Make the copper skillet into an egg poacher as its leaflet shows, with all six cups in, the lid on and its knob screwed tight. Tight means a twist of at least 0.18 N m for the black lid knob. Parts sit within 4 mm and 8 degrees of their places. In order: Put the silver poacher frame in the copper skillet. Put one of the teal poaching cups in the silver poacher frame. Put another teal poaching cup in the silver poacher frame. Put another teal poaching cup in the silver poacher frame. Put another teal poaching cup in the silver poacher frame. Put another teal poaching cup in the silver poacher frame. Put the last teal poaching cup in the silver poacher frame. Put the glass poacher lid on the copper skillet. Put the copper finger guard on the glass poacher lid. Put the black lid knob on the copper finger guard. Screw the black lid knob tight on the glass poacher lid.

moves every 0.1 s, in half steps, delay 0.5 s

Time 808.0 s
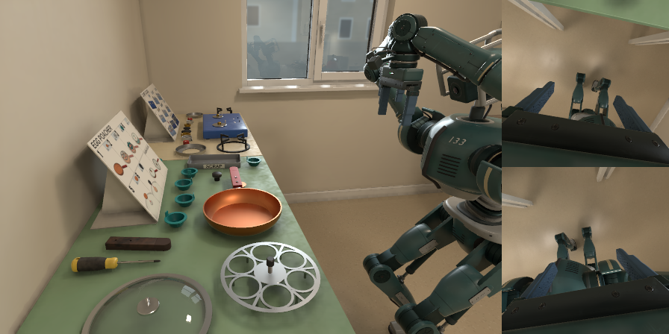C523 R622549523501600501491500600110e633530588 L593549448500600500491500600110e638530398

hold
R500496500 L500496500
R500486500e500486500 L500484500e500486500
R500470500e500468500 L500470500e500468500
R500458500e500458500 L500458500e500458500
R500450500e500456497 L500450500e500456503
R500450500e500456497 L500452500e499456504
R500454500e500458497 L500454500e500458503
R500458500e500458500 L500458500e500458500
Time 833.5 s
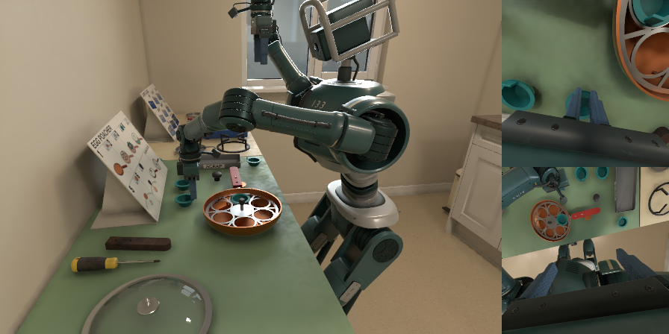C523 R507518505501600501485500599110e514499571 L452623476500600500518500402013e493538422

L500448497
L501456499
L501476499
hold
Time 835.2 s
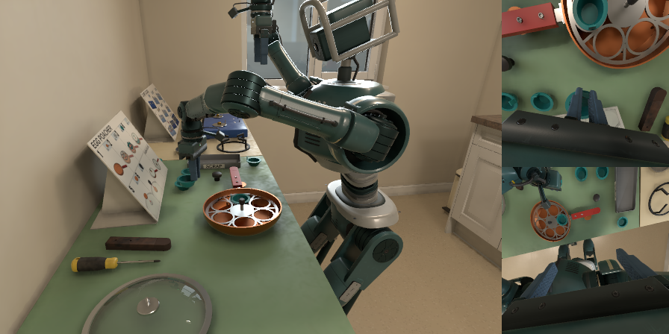C523 R507518505501600501485500599110e514499571 L456603471500600500468500405013e496528413

L542502452499586499500
L542502449499586499500e523504440
L544502450499588499500e525502444
L544500453499588499500e527506445
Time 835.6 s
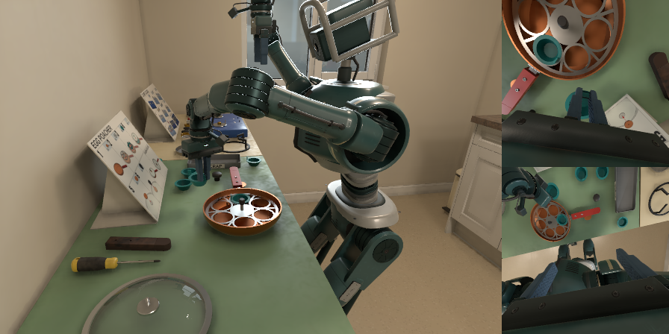C523 R507518505501600501485500599110e514499571 L464601462500600500416499445013e499526401

L542502455500586500500e527512448
L540508455500586500500e528514450
L533518459499588499500e523520455
L527528465499586499500e517526464
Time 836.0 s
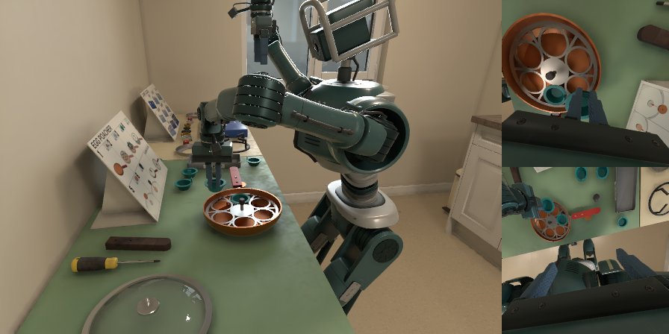C523 R507518505501600500485500599110e514499571 L473601451499600499400499509013e503527387

L523536475499580499500e512526473
L521540481500572500500e508524483
L515534487500554500500
L507522490500534500500
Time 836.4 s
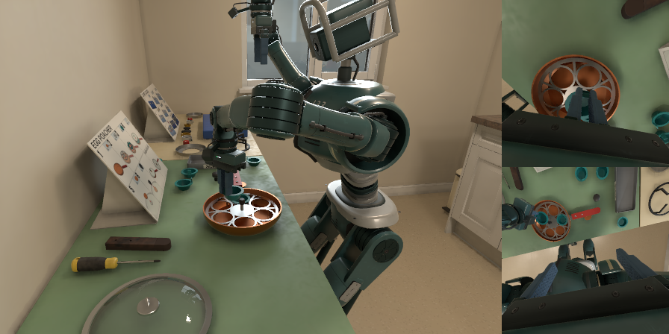C523 R507518505501600501485500599110e514499571 L482602442498600500427499568013e510529375

L503512494500518500500
hold
hold
hold
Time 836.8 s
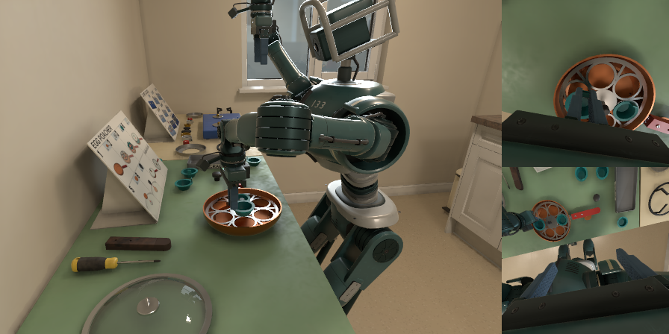C523 R507518505501600501485500599110e514499571 L487610437498600500476500597013e513534369

L499510499
L498522496501500501500
L500530497
L501532499
L501526499
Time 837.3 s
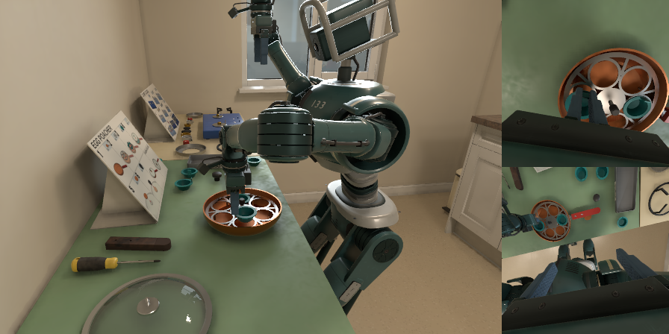C523 R507518505501600501485500599110e514499571 L488612436499600500487500599013e513536367

L501516499
L500508500
hold
hold
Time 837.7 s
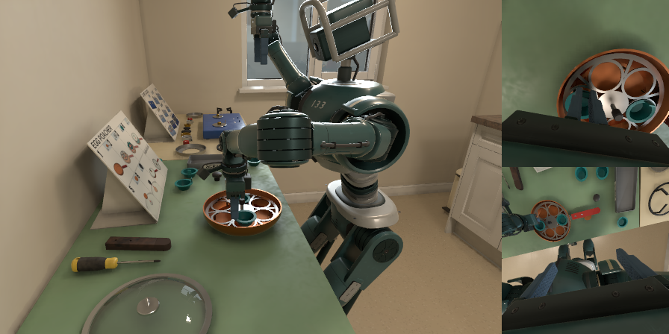C523 R507518505501600501485500599110e514499571 L488616435498600501487499599013e513539367

L500504500501502501515
L500504500501502501508
hold
hold
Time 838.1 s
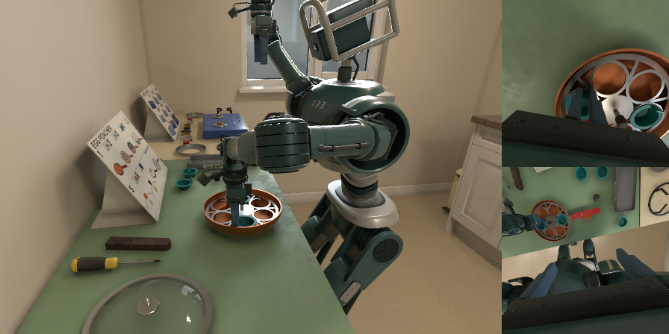C523 R507518505501600501485500599110e514499571 L488620435498600501487499599013e512541367

R497504500500500500460 L500496500
R486522503500500500460 L501478499
R472544509500500500460 L500456497500496500500
R452570516500498500460 L497436480500480500500
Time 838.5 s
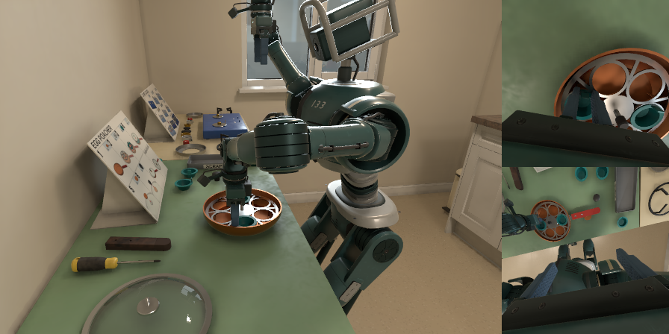C523 R507518505501600501485500599110e514499571 L488620435498600501488499599021e512541367

R437592520500498500460e476548532 L492424459500462500500e541462470
R427602519500498500460e476552532 L485416437500446497500e558462461
R423604518500498500460e474554525 L482414420500432497500e565472457
R427602517500498500460e475554521 L477434405501424499500e568488457
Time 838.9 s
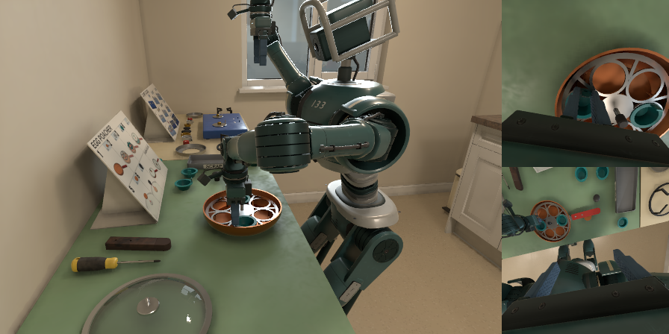C523 R506520505501600501485499599096e514500571 L488619435498600501488499599021e513540367

R433602516e479552519 L472458392500424497500e565500460
R430602519500498503500e482550516 L473482382500426497500e560512463
R426602521e481548512 L478498380499428499500
R426602521500498500500e480548509 L477506388499438499500
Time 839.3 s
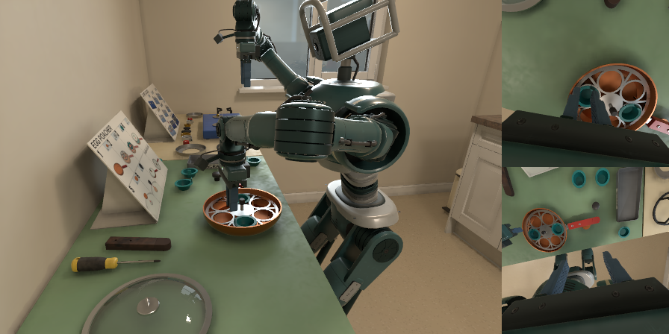C523 R493539509501600501484499599060e508510578 L486602426498600500463499593021e522533361

R429604524500498500500e483548509 L477510402499450499500
R429606526499498501500e485546505 L484516430497470500500
R430606525e482544499 L490518458497488500500
R429606524e477540489 L494510480
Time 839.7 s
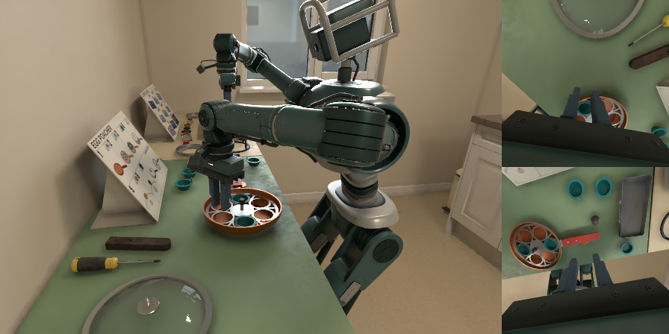C523 R477562513501600501483499598024e503521582 L480592403499600501418499558021e536532351

R426602521500498503500 L497504494
R429592521
R436578519
R450556516
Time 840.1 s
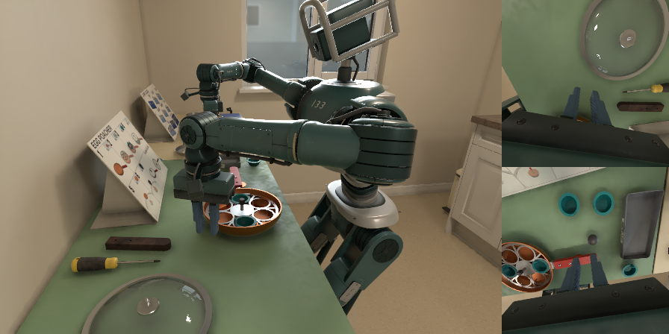C523 R462585518501600501481500598020e499532583 L476594382500600500403500523021e543536347

R464534513
R479514505
R493504502500500500500
hold
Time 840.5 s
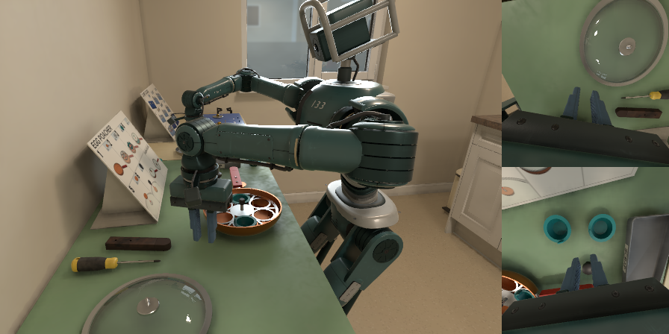C523 R446607523501600501480500598020e494541580 L475596379500600500402500522021e544537347

hold
R501510501
R503522503
R503528503500498500500
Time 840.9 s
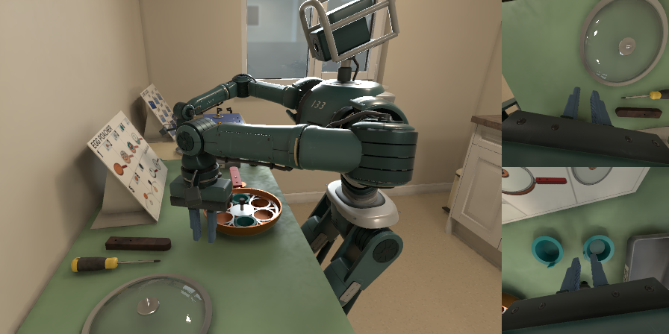C523 R438616526501600501480500598020e491545577 L475595380500600499403500522021e544537347

R500526503
R499520501
R500514500
hold
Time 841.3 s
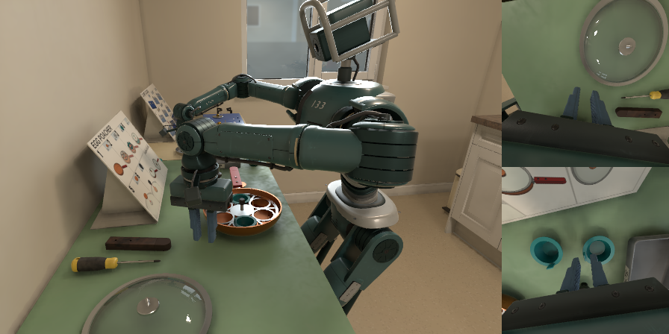C523 R438618526501600501480499598020e491546577 L475595380500600499403500522021e544537347

hold
R500500500500500500480
hold
hold
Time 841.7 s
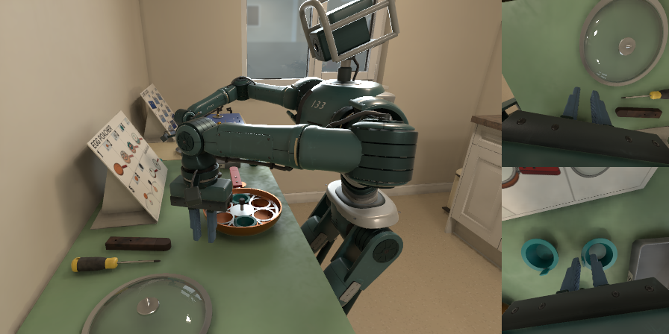C523 R438623527501600501479500598020e490548577 L475595380500600499403500522021e544537347

hold
hold
hold
R500496500
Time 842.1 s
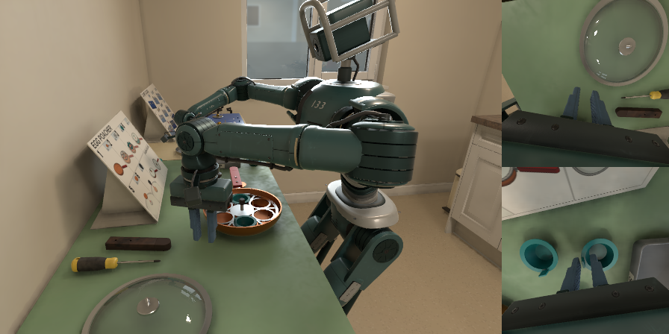C523 R439623527501600501479499598014e490548577 L475595380500600499403500522021e544537347

R503476500
R503454500
R503448500
R500456500e506476503
R500474500
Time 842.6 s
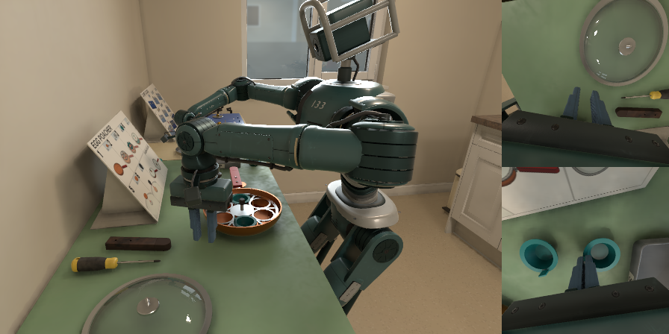C523 R439623527501600501479499598002e490548577 L475595380500600499403500522021e544537347

hold
hold
hold
R514488485500514500500
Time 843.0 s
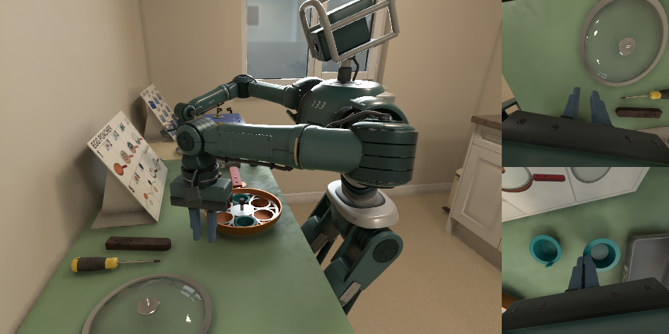C523 R439615527501600501479500598002e491545578 L475595380500600499403500522021e544537347

R531472466500530500500
R555458442499546501500
R575454423497558500500
R589466414497564497500
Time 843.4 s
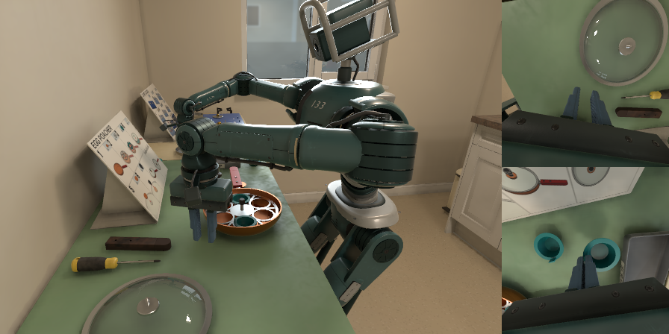C523 R439612527501600501479499598002e492543578 L475595380500600499403500522021e544537347

R596482409497566497500e486470471
R599492406499566499500e480466457
R596498406497566500500
R590504406497566500500
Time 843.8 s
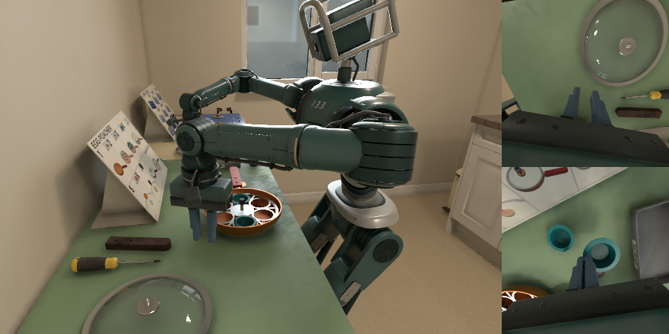C523 R448605517500600500505500600002e492540578 L475595380500600499403500522021e544537347

R585506407497564500500
R578514405497564500500e470480406
R572522408497562500500e475482398
R567532420497558500500e483490399
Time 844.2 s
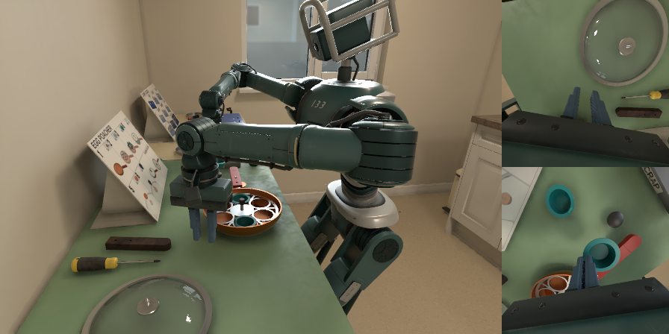C523 R469602497500600499552501585002e489534571 L475596380500600499403500522021e544537347

R557538433497552500500
R542536452497540500500
R527528468497526500500
R515516484497514500500
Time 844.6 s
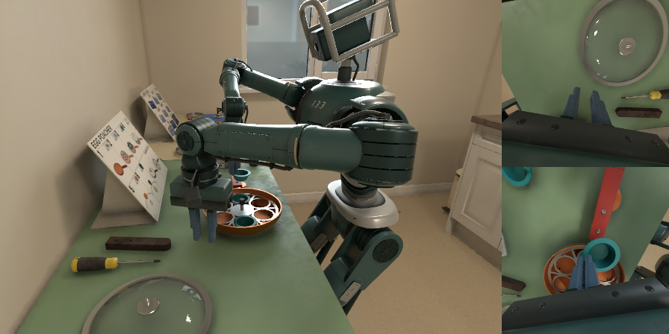C523 R487604477498600498586503551002e483529553 L475595380500600499403500522021e544537347

hold
hold
hold
R499510499
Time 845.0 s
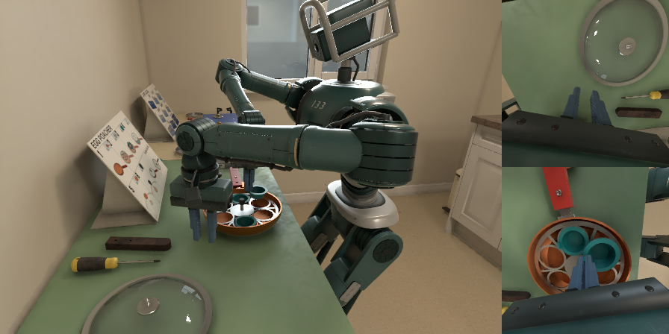C523 R498611464497600497598504519002e480528533 L475595380500600499403500522021e544537347

R499520499
R499530499
R499534499
R499528499
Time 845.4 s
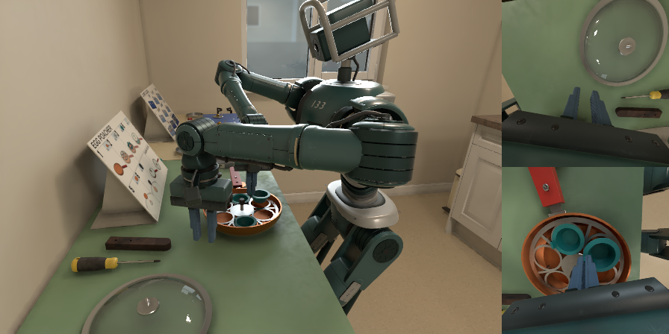C523 R500613463497600496599504515002e479529530 L475595380500600499403500522021e544537347

R499518501
R500510500
hold
hold
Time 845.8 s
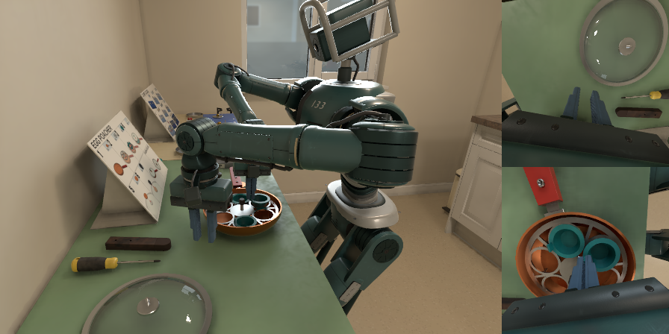C523 R499618462497600496599504516002e479532529 L475595380500600499403500522021e544537347

R500506500499502501514
R500506500499502501508
hold
hold
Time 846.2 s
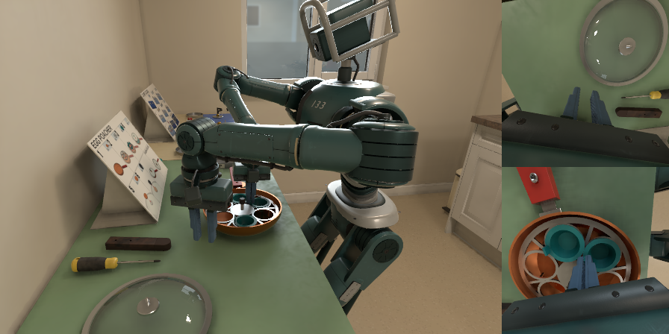C523 R499621462497600497599503516002e478534528 L475595380500600499403500522021e544537347

R497490500
R497466500
R486448512499506501500
R467442532499518504500
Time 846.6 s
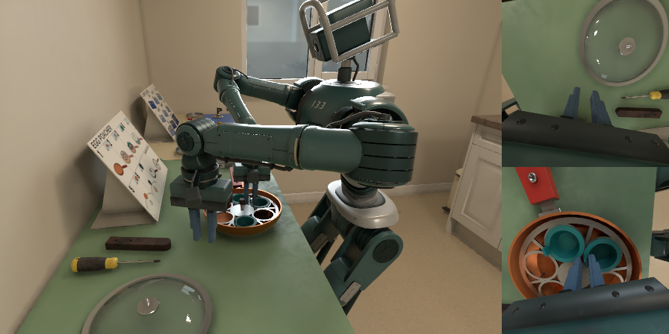C523 R499621462497600497599503515011e478534528 L475596380500600499403500522021e544537347

R444454557496528507510e517464579
R422476578496536510500
R411492589496540510500
R407498596495540509500
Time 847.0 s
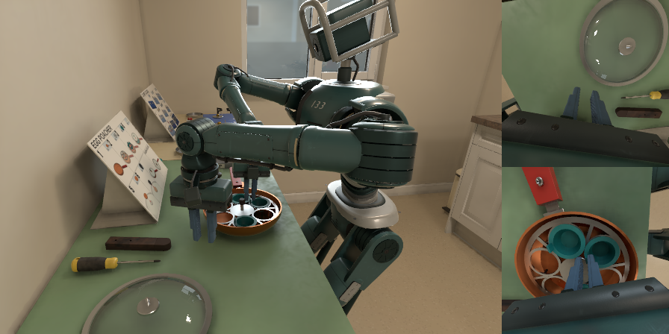C523 R499616463497600497599504514010e478533529 L475596380500600499403500522021e544537347

R410500596493540510500
R410500594493540510500e535510585
R410500591493542510500
R407500591492540512500
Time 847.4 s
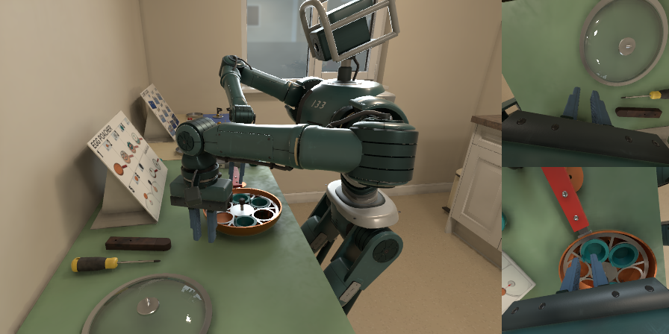C523 R485608476490599495599510491020e482526545 L475595380500600500403500522021e544537347

R405498592490540510500
R404496597489540509500
R404496594489540512500e531516543
R407496588489538512500e522514529
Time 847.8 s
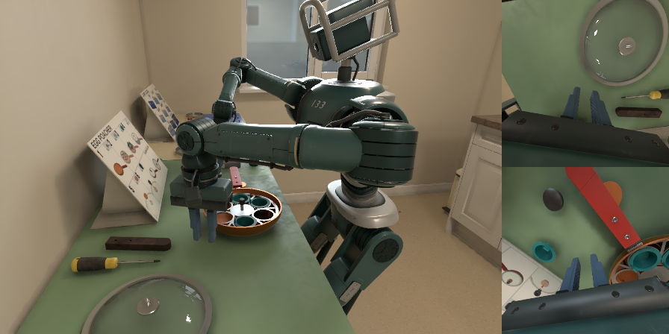C523 R465608497481598494591515461020e489529567 L475595380500600500403500522021e544537347

R407496585488538510500e513514518
R404500588485538510500
R404498591485538510500
R405496595483538509500
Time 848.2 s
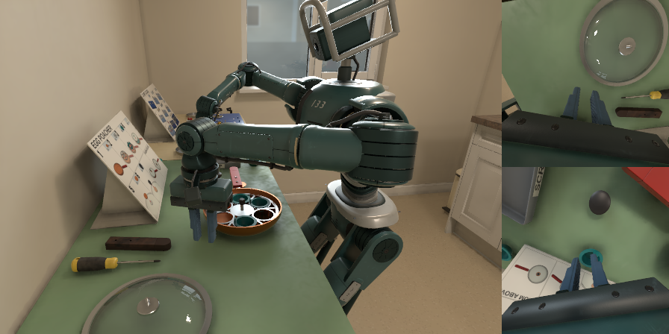C523 R444608518473596493573516434020e496534581 L475596380500600500403500522021e544537347

R407498596483538509500
R407506594482536510500
R414516586486530509500
R426528576490520507500
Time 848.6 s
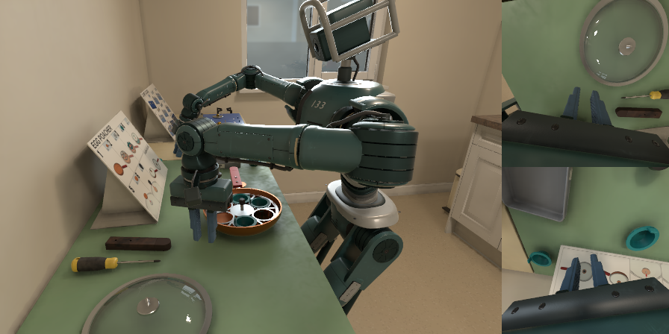C523 R423607537464593493550513414020e500537586 L475595380500600499403500522021e544537347

R441530557495512506500
R459528538497506503500
R475520518
R490510505
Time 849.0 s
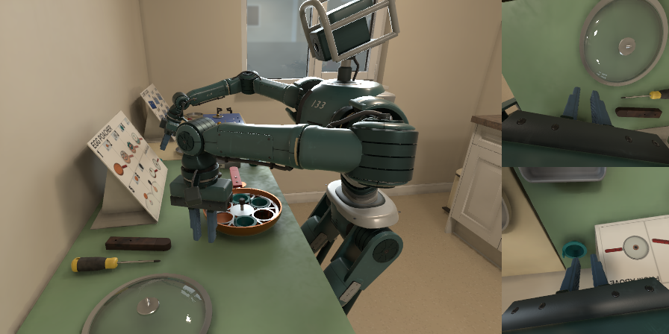C523 R403608558456589492523503403020e498543585 L475595380500600499403500522021e544537347

hold
hold
R501510493
R502522489500502500500
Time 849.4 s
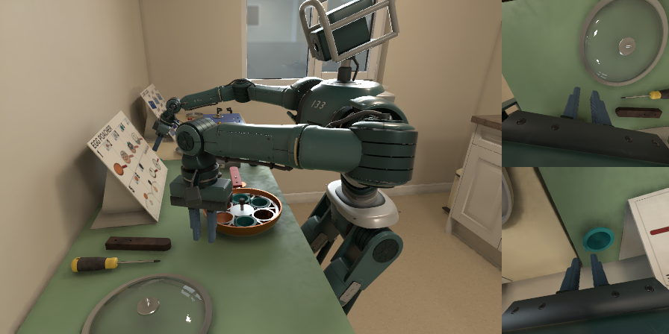C523 R391614570453588493515500401020e491550579 L475595380500600499403500522021e544537347

R503530491
R501528496
R500520497
R499512499
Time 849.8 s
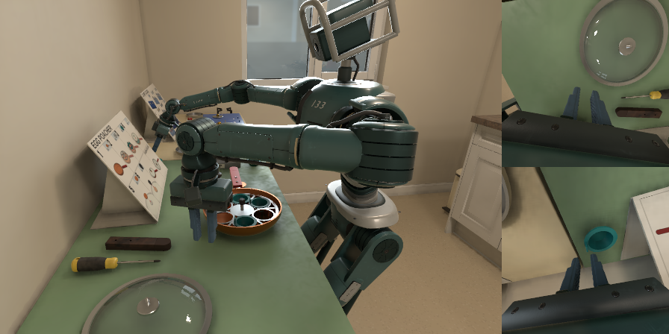C523 R391615570453588493515500401020e490552577 L475595380500600499403500522021e544537347

R499506499
hold
hold
R500500500500500500480
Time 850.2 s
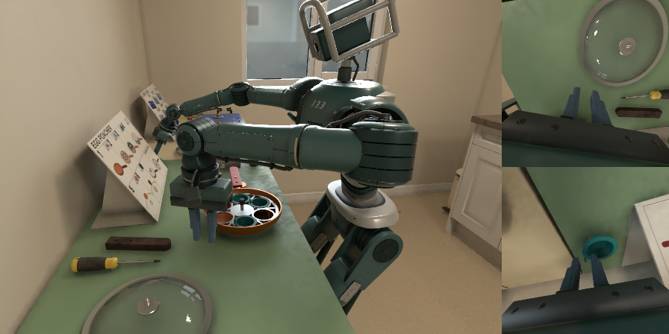C523 R391621569453588493514500401020e490554577 L475595380500600499403500522021e544537347

hold
hold
hold
hold
